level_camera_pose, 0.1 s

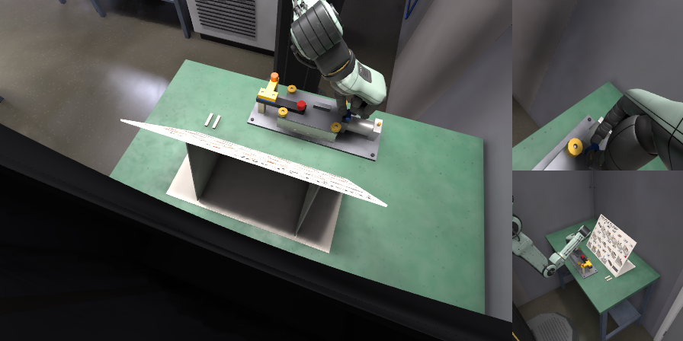R 234 507 388, 5 100 0, 99 -5 -11, 1, tips 20 42 148, 22 69 150, 8 54 76, -13 51 68. Base. Camera 1405, -1 92 40, 100 1 0
R558627347505600500599495489001t500500500i500500500m500500500r500500500 B500500500

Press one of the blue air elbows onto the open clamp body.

R558627347505600500599495489000t505522492i503478491r500499500
